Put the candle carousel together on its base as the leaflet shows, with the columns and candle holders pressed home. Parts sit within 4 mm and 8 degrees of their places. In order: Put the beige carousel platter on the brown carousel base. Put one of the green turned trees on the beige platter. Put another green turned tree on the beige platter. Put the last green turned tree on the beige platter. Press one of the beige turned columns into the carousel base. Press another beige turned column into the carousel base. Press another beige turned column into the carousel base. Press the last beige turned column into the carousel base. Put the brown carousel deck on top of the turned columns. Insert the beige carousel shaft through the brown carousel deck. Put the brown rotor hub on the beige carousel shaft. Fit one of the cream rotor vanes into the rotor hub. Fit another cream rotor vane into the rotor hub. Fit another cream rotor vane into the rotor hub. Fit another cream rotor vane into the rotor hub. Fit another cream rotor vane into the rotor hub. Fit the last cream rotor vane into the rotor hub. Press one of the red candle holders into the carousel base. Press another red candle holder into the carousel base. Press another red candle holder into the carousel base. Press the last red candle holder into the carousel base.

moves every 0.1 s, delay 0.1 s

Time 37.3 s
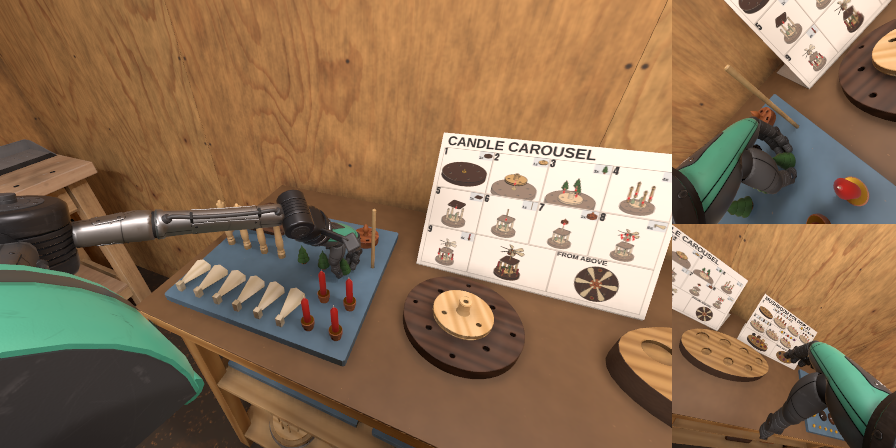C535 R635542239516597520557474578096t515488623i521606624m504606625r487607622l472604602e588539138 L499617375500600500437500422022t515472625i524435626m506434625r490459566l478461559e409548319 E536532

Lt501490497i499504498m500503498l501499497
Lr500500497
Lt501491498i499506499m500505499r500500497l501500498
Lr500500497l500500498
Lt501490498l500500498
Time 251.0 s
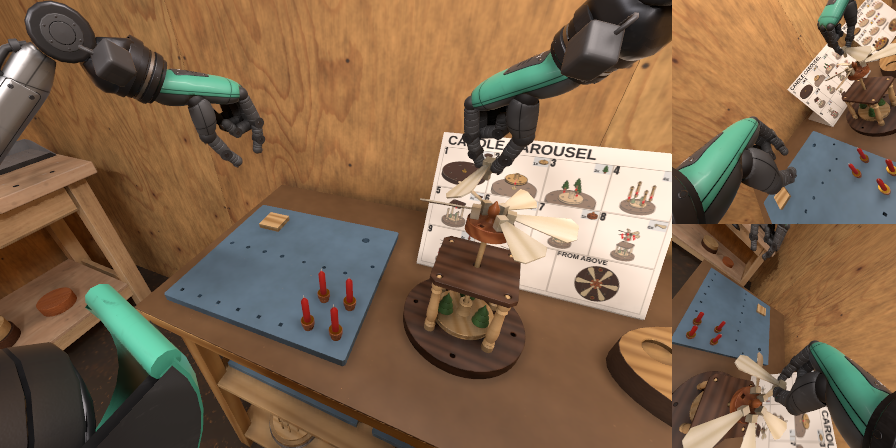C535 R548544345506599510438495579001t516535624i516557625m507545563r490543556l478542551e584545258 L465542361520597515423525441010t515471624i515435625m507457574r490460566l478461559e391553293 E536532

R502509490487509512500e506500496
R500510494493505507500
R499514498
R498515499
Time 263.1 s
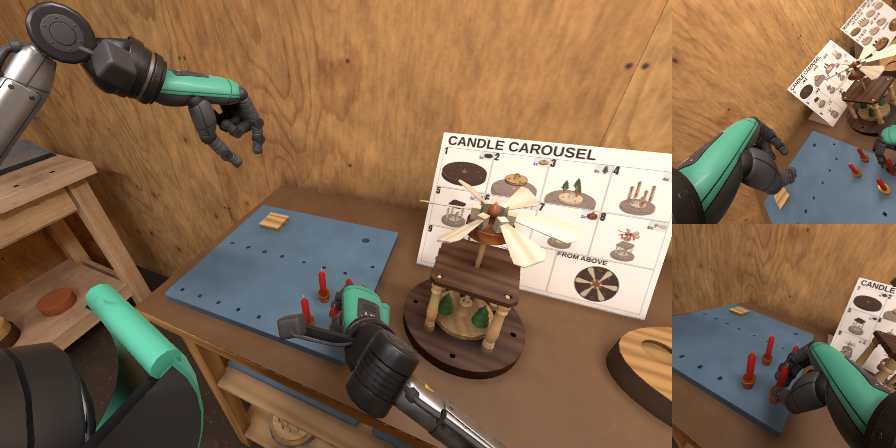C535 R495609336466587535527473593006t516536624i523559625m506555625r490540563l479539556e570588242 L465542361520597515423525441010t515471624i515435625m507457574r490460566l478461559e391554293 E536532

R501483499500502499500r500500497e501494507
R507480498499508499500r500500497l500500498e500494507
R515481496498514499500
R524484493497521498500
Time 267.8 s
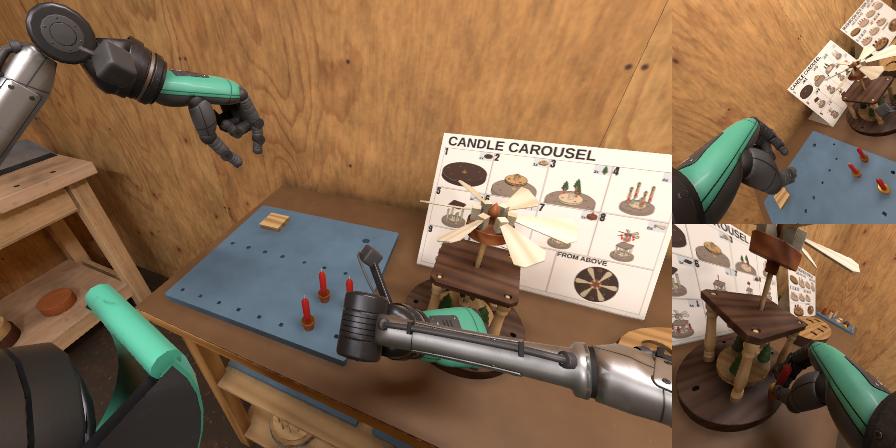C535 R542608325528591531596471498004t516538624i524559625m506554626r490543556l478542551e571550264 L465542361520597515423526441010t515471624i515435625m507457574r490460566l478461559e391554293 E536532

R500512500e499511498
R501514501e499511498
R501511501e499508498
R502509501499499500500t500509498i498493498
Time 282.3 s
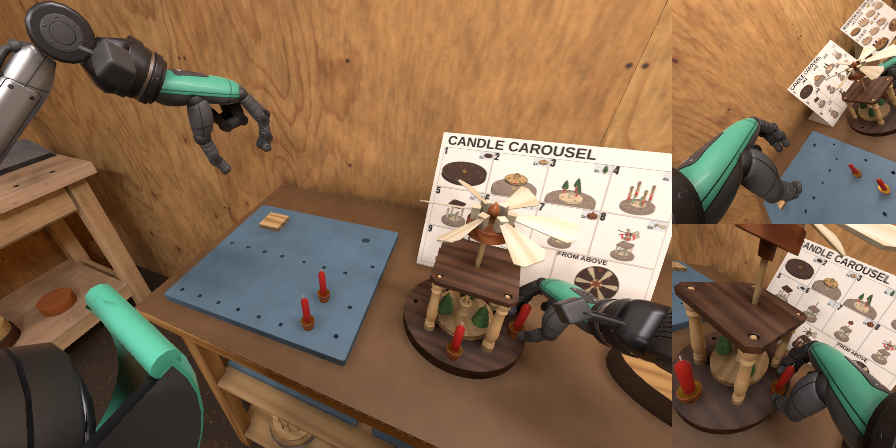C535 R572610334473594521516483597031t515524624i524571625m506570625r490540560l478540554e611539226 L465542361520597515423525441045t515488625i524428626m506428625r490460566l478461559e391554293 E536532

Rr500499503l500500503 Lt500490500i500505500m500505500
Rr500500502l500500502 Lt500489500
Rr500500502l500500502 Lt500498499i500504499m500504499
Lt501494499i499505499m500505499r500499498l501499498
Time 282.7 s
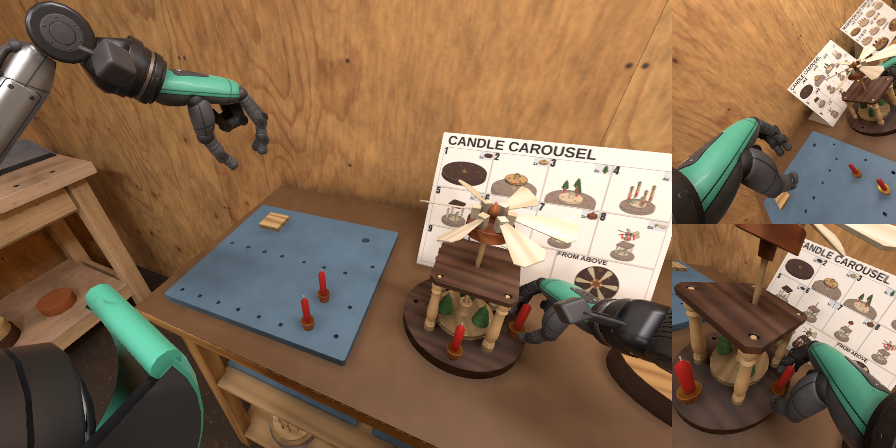C535 R572610334473594521516483597032t515523624i524571625m506570625r490540564l478540558e611539226 L465542361520597515423525441028t515476625i524433625m506433625r490460566l478461559e391554293 E536532

Rr500500502 Lt500499500i500501500m500501500r500499500l501500500
Lt500495500i500501500m500501500
Rl500499501 Lt500500501i501497501m500497501r500500501
R502498499 L502500499t500499500i500498500l500500501
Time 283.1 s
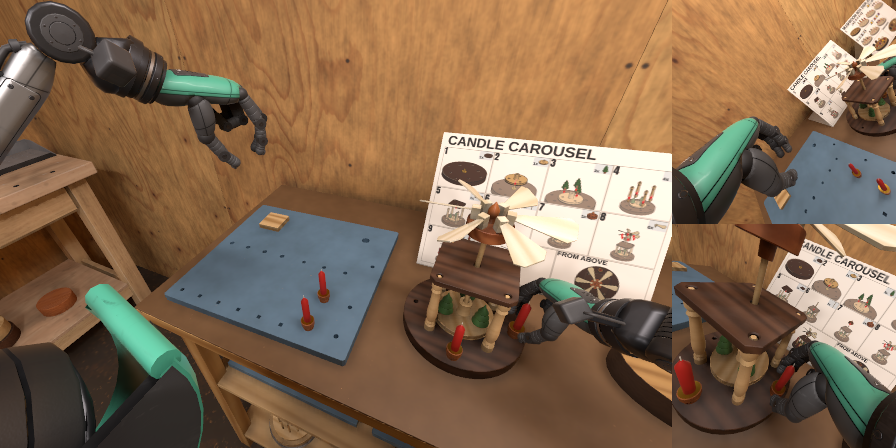C535 R572610334473594521516483597032t515523624i524571625m506570625r490540566l478540559e611539226 L465542361520597515423525441024t515473624i524435625m506434625r490459566l479461559e391554293 E536532

R507493498 L511500498499500499500m500498500
R513486494500501500500 L521504497498501498500
R520478487500501499500 L528518497496501496500e501501502
R526471480500502498500l501500500 L531533497494500494500e500505498
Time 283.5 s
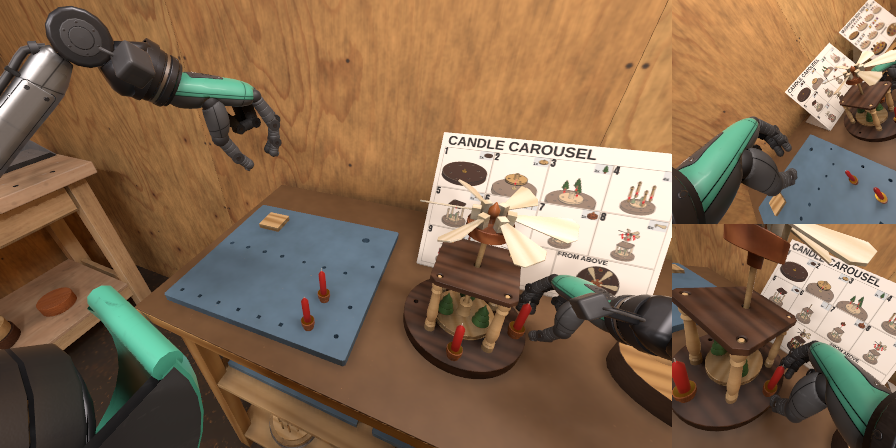C535 R578604331474594521517483597032t515523624i524571625m506570625r490540566l478539560e613534222 L473546360523597512424526441026t515473624i523433625m506433625r490460566l479461560e391552294 E536532

R528466472500502497500 L529548497491500492500e498508492
R529464465500502496500 L523559497489501490500e498511488
R528462461500502496500 L517563498489501489500e498513486
R527464459499502496500 L513564499490500489500
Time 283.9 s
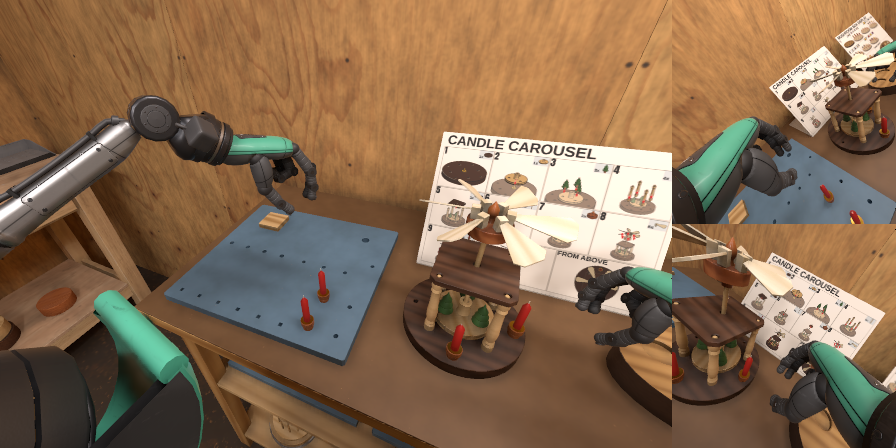C535 R591589317480595523520481596032t515523624i524571625m506570625r490540566l479539560e617526203 L484569359536593497427526437026t515473624i523433625m506432625r490460566l479461560e390556290 E536532

R527465458499503496500 L510561500491500491500e496497493
R526466457500503496500 L506555501493500493500e496487500
R525466457500503495500 L503542500496500495500e497487502
R525467456499503495500 L501528500498500497500e499492503
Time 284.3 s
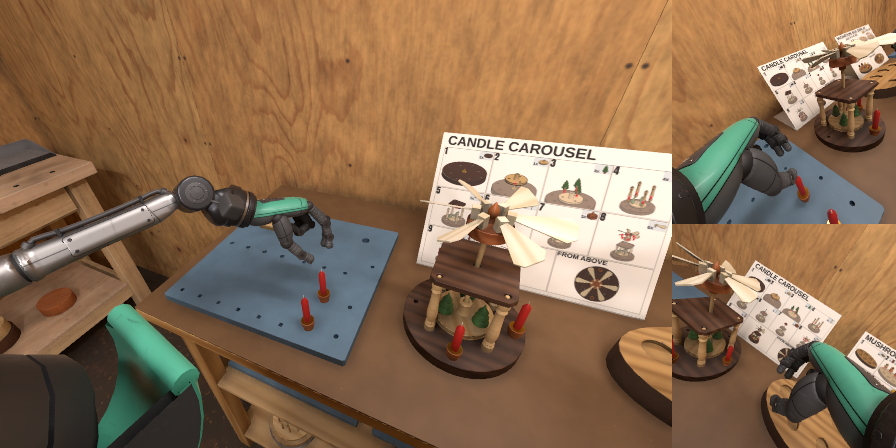C535 R602574298488596525523479595032t515523624i524571625m506570625r490540566l479539560e615526179 L487592358546588486429527435026t515473624i523433625m506432625r490460566l479461560e389553289 E536532

R525467454499503495500 L500513500499500499500e499494502
R525468454499503495500
R525468454499503495500
R525470453499502495500
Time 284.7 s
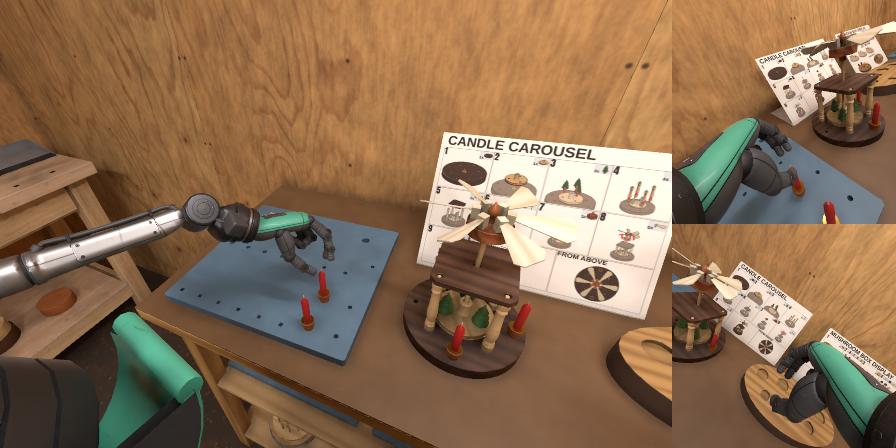C535 R613560279496597525526477594032t515523624i524571625m506570625r490540566l479539560e608534160 L487596358547587486429527434026t515473624i523433625m506432625r490460566l479461560e389552290 E536532

R525471452499502495500
R525472452499503496500
R525473451499503496500e483523482
R525476451499502497500e485523487
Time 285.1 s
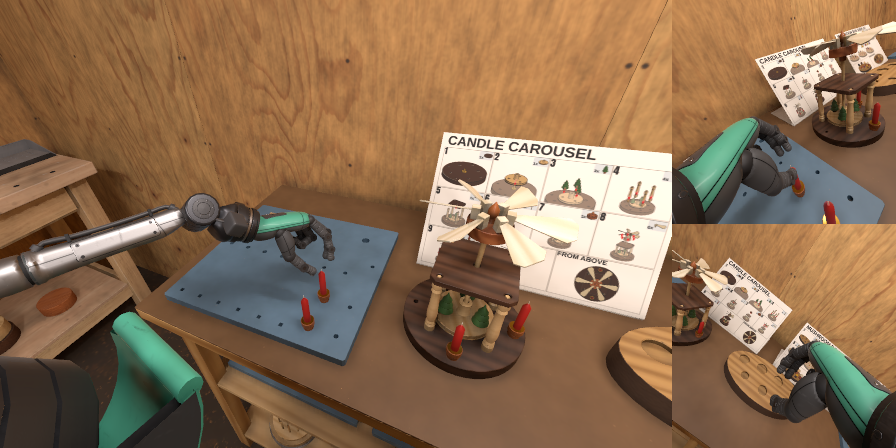C535 R624547258504597525529475592032t515523624i524571625m506570625r490540566l479539560e599544149 L487595358547587486430527434026t515473624i523433625m506432625r490460566l479461560e389552290 E536532

R524481455499502498500
R521487461499502498500
R517494470
R512498479499500499500
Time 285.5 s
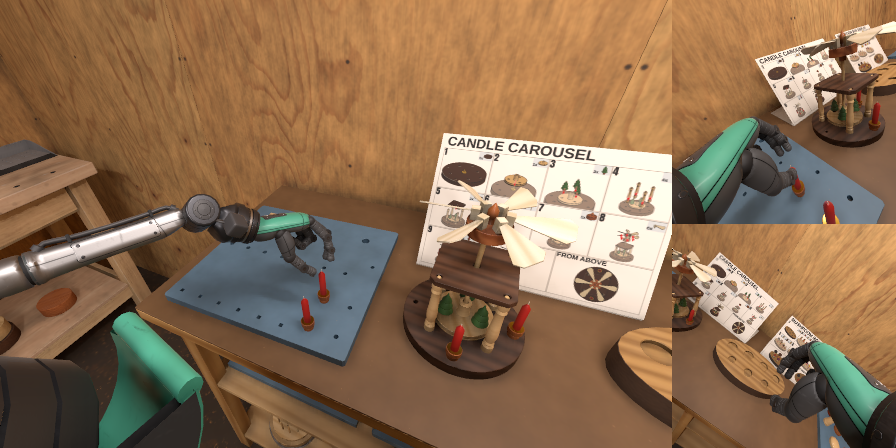C535 R633542241507597525530474592032t515523624i524571625m506570625r490540566l479539560e594550145 L488596358547587486430527434026t515473624i523433625m506432625r490460566l479461560e389552290 E536532

R507500490
hold
hold
hold
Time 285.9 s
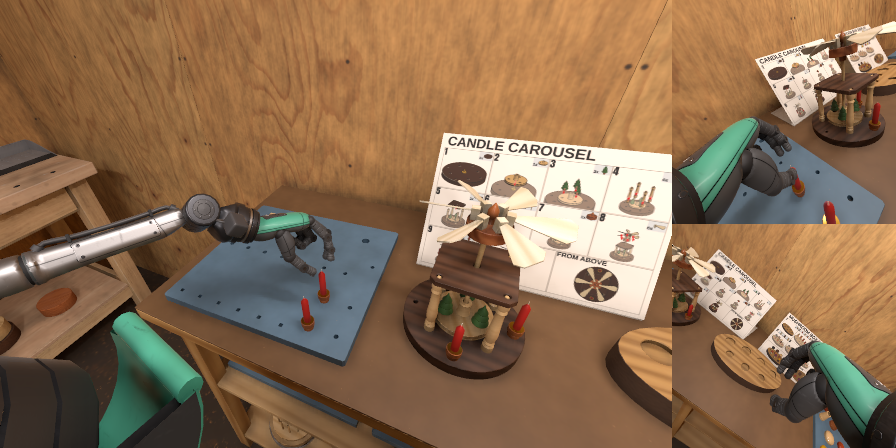C535 R635542238508597525530474592032t515523624i524571625m506570625r490540566l479539560e593551145 L488596358547587486430527434026t515473624i523433625m506432625r490460566l479461560e389552290 E536532

L500510499
L500520499e500494504
L500525499e501489508
L500527500e502488510
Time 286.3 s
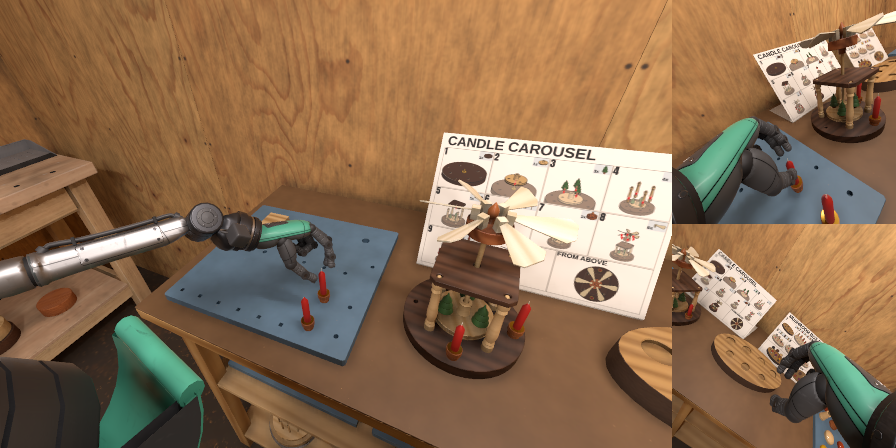C535 R635542238508597524530474592032t515523624i524571625m506570625r490540566l479539560e594551145 L487603358547587485429527434026t515473624i523433625m506432625r490460566l479461560e389549292 E536532

R500499500 L499522500e502494507
L499514500e502497505
L499507500e501498503
hold
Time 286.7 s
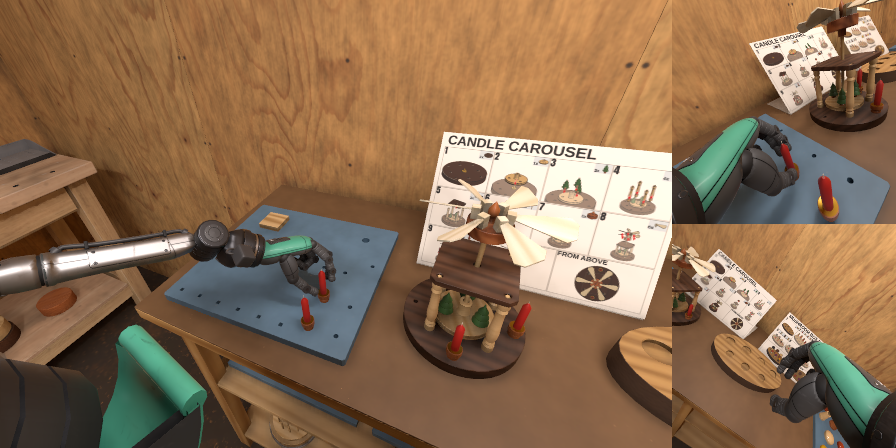C535 R635542238508597524530474592032t515523624i524571625m506570625r490540566l479539560e594551145 L487610358547587486430527434026t515473624i523433625m506432625r490460566l479461560e390547295 E536532

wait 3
Lt500497500i500502500m500502500
L500500499t500495500i500504500m500505500
Le500497501
Lt500496500i500504500m500505500
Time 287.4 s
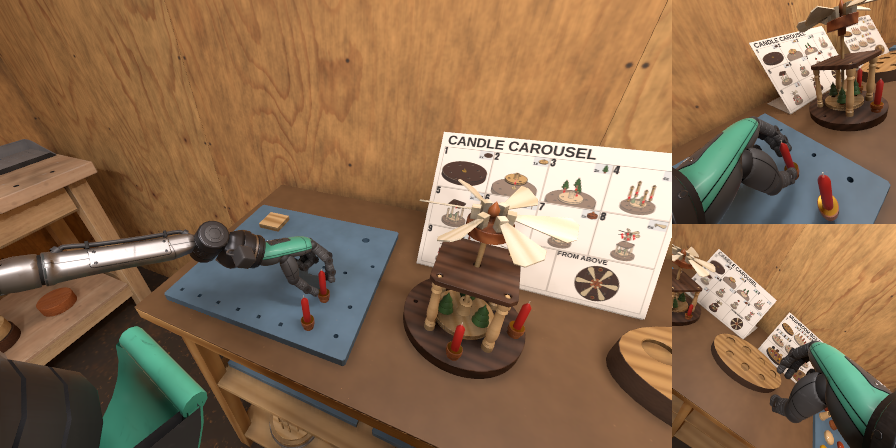C535 R635542238508597524530474592032t515523624i524571625m506570625r490540566l479539560e594551145 L487610357547587486430527434020t515470624i523435625m506435625r490460566l479461560e390546295 E536532

Lt500496500i500504500m500505500e501495503
Lt500496500i500504500m500505500
L500499500t500496500i500504500m500505500
Lt500496500i500504500m500504500e501496503
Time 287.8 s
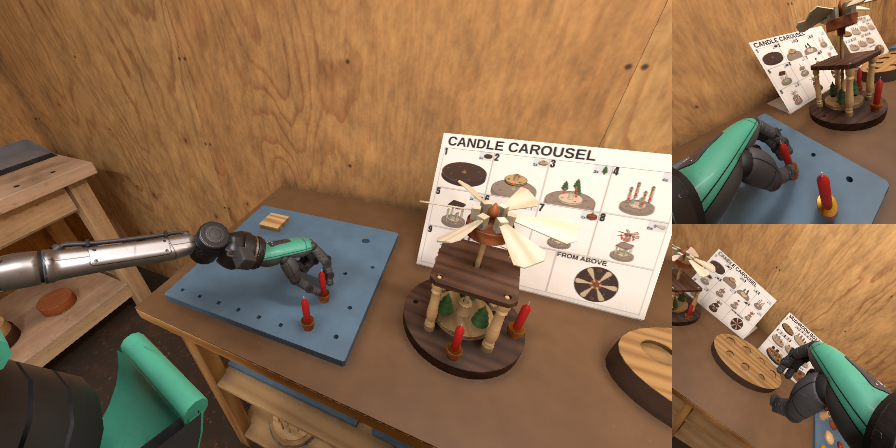C535 R635542238508597524530474592032t515523624i524571625m506570625r490540566l479539560e593551145 L487610357547587486430527434010t515466624i524440625m506441625r490460566l479461560e390545296 E536532

Lt499500500i500501500m500501500
Lt500495498i500501499m500501499l500500499
Lt501491497i499503499m500503498r500500497l500500497
Lt501488496i499504498m500504497
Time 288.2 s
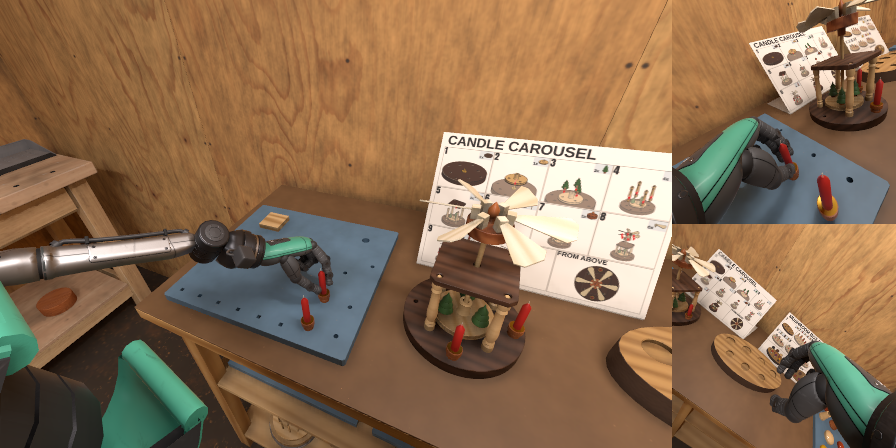C535 R635542238508597524530474592032t515523624i524571625m506570625r490540566l479539560e593551145 L487610357547587486430527434008t515465624i524441625m506443625r490460566l479461559e390544296 E536532

L500498500t501490497i499505498r500500497l501500497
L500491500i499506498m499505498r500500497l501499498
L502484500l501499498
L510481499500499501500i499505499r500500497l500499498
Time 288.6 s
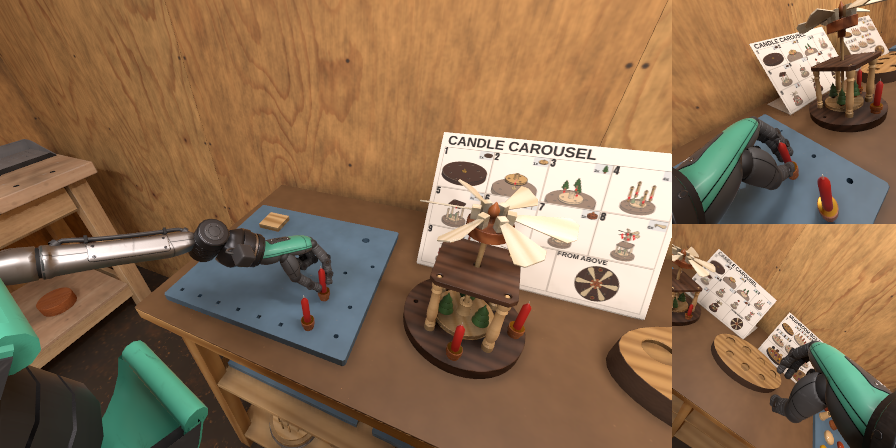C535 R635542238508597524530474592032t515523624i524571625m506570625r490540566l479539560e594551145 L487607357547587486430527434005t516463624i523442625m506443624r490460562l479460556e390543295 E536532

L521482498500499503500r500500497l500500498
L534486498501498505500
L545490497502497506500t501490497r500499497l500499498
L551494496501497506500
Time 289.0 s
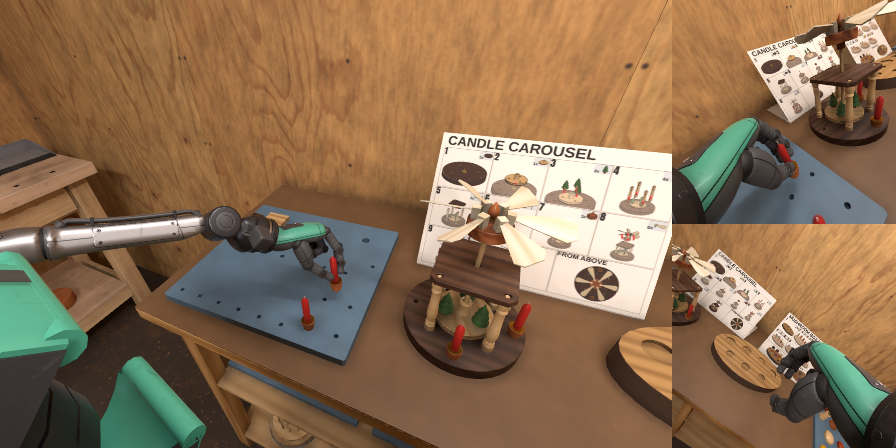C535 R635542238508597524530474592032t515523624i524571625m506570625r490540566l479539560e594551145 L498601357542590487430523433005t516463624i523442625m506444625r490460559l479460553e395539304 E536532

R500500500 L552496496501496506500
L552498497502496507500t500491497r500499499l500499499
L551501497502496506500
L545503497502497505500
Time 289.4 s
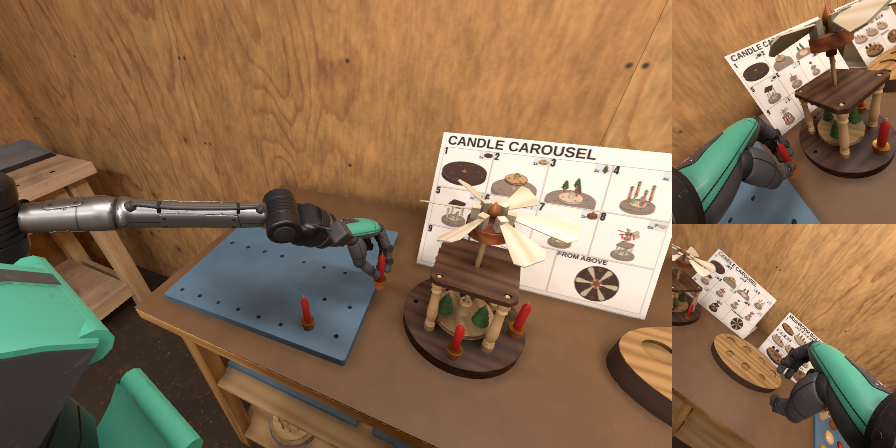C535 R635542238508597524530474592032t515523624i524571625m506570625r490540566l479539560e594551145 L521600355533594491430518431005t516463624i523442625m505444625r490458557l478458552e411538321 E536532

L534504498501498503500r499499499
L521503499501498502500
L508502500
hold
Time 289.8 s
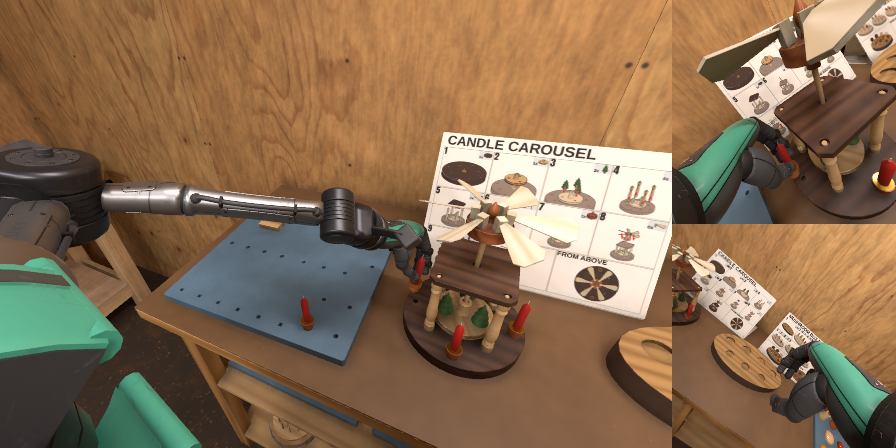C535 R635542238508597524530475592032t515523624i524571625m506570625r490540566l479539560e593551145 L533602354529595493431515429005t515463624i523442625m505443625r490458556l478458551e420538327 E536532

L499500500
hold
L499503499500500497500
L496509496501500491500
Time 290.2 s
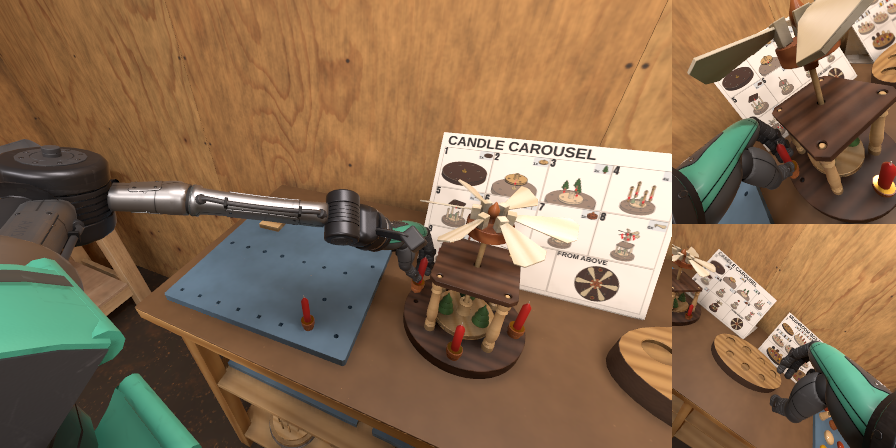C535 R635542238508597524530474592032t515523624i524571625m506570625r490540566l479539560e593551145 L534602354529595493432516429005t515463624i523442625m505443625r490458556l478458551e420539327 E536532

L494511494501500489500
L496507495
L499502498500500498500
hold
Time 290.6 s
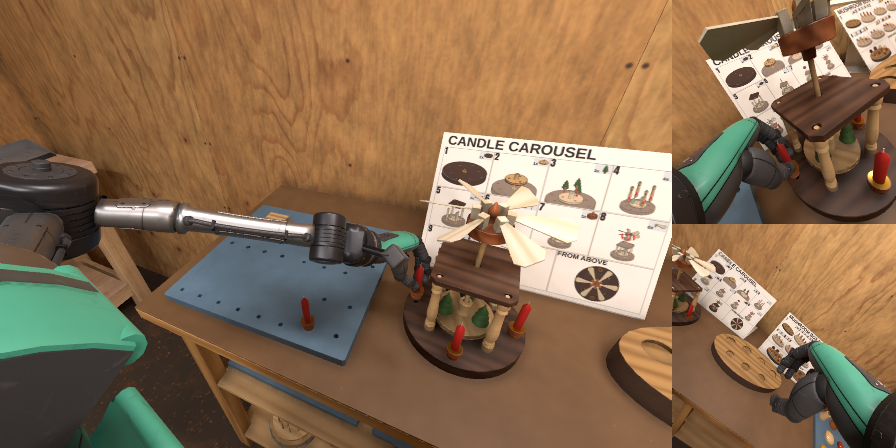C535 R635542238508597524530474592032t515523624i524571625m506570625r490540566l479539560e594551145 L533605352540592494434524429005t515463624i523442625m505443625r490458556l478458551e417541325 E536532

hold
L500504500
L500508500
L500506500
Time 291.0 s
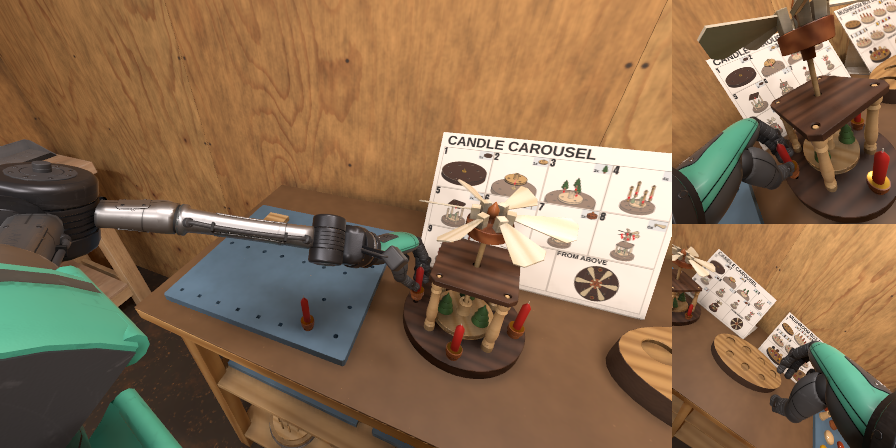C535 R635542238508597524530474592032t515523624i524571625m506570625r490540566l479539560e593551145 L532606352540592494434524429005t515463624i523442625m505443625r490458556l478458551e417542325 E536532

hold
hold
L499504500500500500500
L499507500500500499500
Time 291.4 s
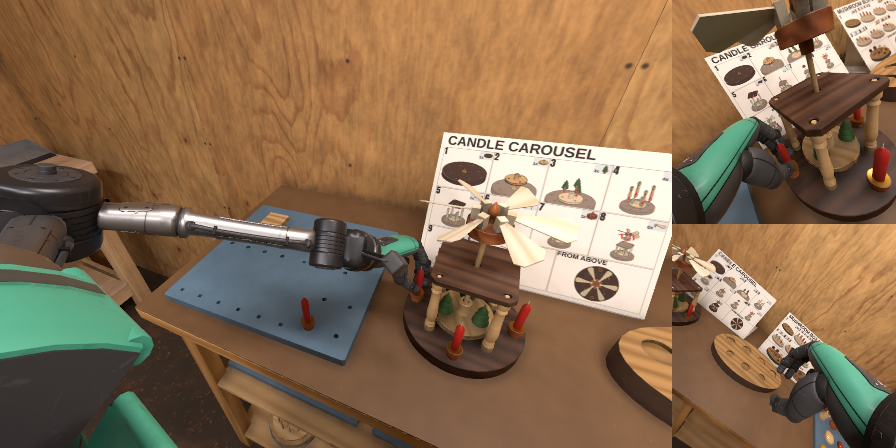C535 R635542238508597524530474592032t515523624i524571625m506570625r490540566l479539560e593551145 L533607352540591494434525429005t516463624i523442625m505443625r490458556l478458551e417542325 E536532

L499509500
L499511501
L500511501t498493497i499505498
L500511500
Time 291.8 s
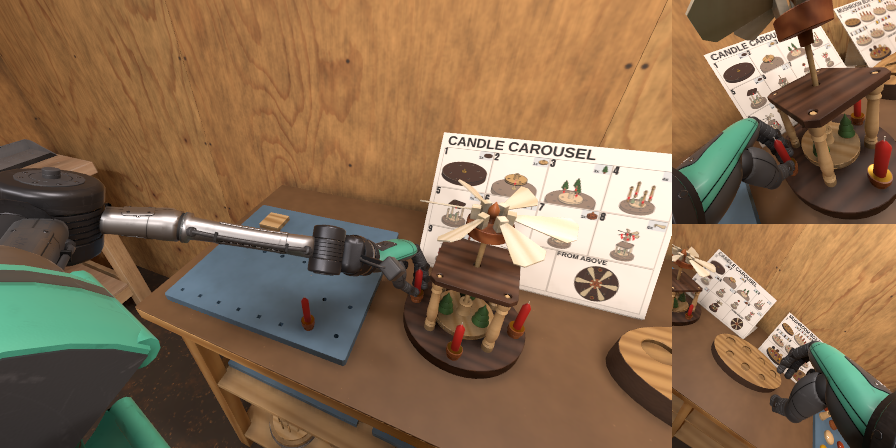C535 R635542238508597524530474592032t515523624i524571625m506570625r490540566l479539560e594551145 L532610352541591494434525429004t517462623i523442625m505443625r490458556l478458551e417544325 E536532

L499512500
L499514500t496494498m501505498
L500513500499500501500
hold
